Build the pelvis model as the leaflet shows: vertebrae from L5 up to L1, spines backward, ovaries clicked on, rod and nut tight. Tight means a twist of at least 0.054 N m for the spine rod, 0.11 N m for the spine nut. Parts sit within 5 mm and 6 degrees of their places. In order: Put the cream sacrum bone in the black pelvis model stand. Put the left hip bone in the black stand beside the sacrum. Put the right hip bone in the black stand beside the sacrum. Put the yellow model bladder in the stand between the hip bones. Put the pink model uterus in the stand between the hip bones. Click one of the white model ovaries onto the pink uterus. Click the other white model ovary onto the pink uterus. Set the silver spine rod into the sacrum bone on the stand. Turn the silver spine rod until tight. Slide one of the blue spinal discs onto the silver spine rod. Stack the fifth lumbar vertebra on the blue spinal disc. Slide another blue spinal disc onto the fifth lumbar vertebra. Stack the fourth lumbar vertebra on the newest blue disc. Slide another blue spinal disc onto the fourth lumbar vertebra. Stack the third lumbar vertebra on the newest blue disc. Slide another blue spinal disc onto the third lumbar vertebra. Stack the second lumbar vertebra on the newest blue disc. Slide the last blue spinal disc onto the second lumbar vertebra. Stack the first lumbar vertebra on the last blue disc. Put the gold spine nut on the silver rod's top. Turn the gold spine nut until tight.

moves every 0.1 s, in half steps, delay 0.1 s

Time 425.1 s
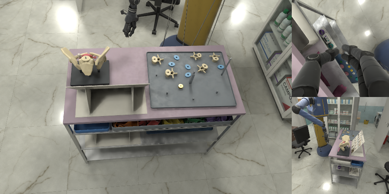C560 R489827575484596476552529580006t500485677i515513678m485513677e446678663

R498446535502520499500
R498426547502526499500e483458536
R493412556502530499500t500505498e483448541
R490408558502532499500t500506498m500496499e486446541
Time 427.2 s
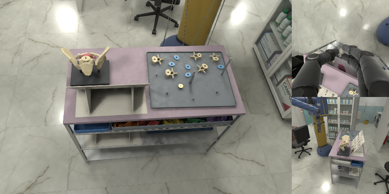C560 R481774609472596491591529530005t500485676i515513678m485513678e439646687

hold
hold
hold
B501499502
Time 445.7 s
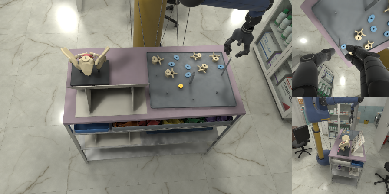C560 R649767482499600500416499555030t500473677i515525678m485526678e554641450

R502500504499498498500
hold
hold
hold
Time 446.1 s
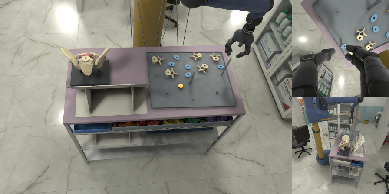C560 R650768483500600500415500553030t500473677i515525678m485526678e555642450

hold
hold
R497498506
hold
hold
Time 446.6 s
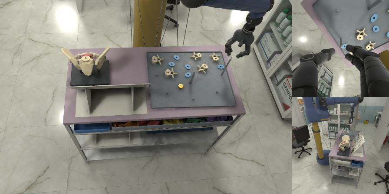C560 R650768483500600500415500553030t500473677i515525678m485526678e555642450

hold
R501506502
R501520502
R503544501
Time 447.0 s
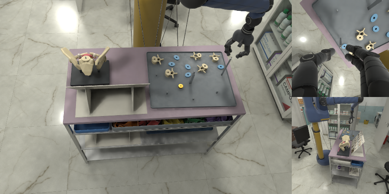C560 R650770483500600500415500553030t500473677i515525678m485526678e555644450

R504562500
R504574503
R502574504
R499562503e508538502
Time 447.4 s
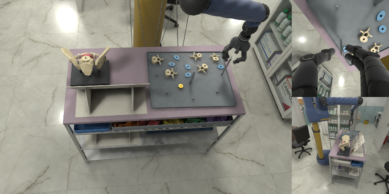C560 R650786483499600500415499553030t500473677i515525678m485526678e558654450

R497548504e508530502
R497532504e501522502
R497522506
R499506503
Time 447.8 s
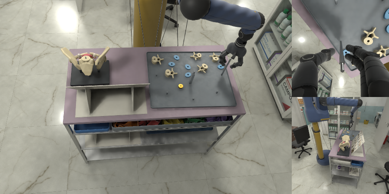C560 R650794483500600500415500553030t500473677i515525678m485526678e560658451

hold
hold
Rt500504500i500496500m500496500
Rt500505500m500495500
Rt500505500i500496500m500495500
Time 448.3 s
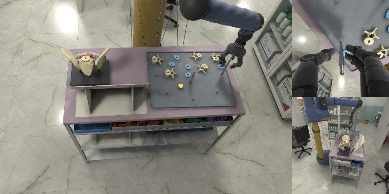C560 R650794483500600500415500553026t500475677i515524678m485524678e559658451

Rt500505500i500496500m500495500
R499498503t500505500i500496500m500495500
Rt500505500i500496500m500495500
Rt500505500i500496500m500495500
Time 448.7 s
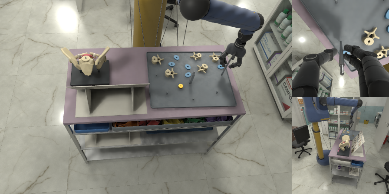C560 R650795483500600500415500553015t500481677i515519678m485518678e559658451

Rt500505500i500496500m500495500
Rt500505500i500496500m500495500
Rt500505500i500495500m500495500
Rt500505500i500495500m500495500
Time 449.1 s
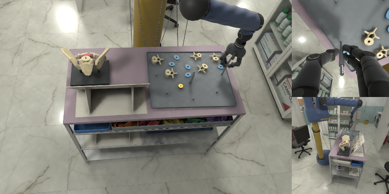C560 R650795483500600500415500553003t500488677i515514678m485512678e559658451

Rt500501500i500499500m500499500
Rt500505497i500496498m500497498
Rt500510495i500491496m500493497
Rt500513493i500489495m500491495
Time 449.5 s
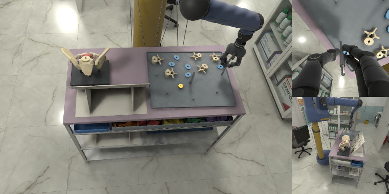C560 R650795483500600500415500553000t500490676i515514678m485507677e559658451

Ri500489495
Rt500512495i500487495m500494498
Rt500511495
Rt500507498i500490497m500499500
R502494504t500503499i500493498m500502501
